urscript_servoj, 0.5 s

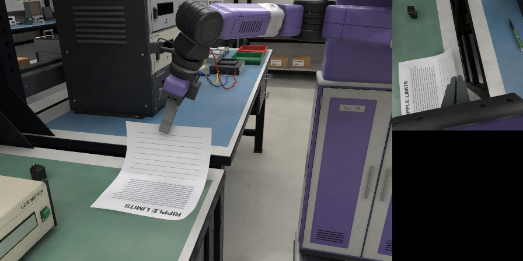R joints 132 91 -88 97 72 -84 52, 316 -629 955, -9 -35 -93, -99 -4 11, 2. Torso joints 354. Camera 1025 -354 1256, -89 -25 -38, -26 96 -1
servoj([2.3004, 1.5949, -1.5283, 1.6862, 1.2522, -1.4732, 0.9105])
rq_move(251)
set_torso([0.354])

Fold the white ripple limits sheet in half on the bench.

servoj([2.1741, 1.6367, -1.5999, 1.6613, 1.1901, -1.5714, 0.9857])
rq_move(255)
set_torso([0.363])
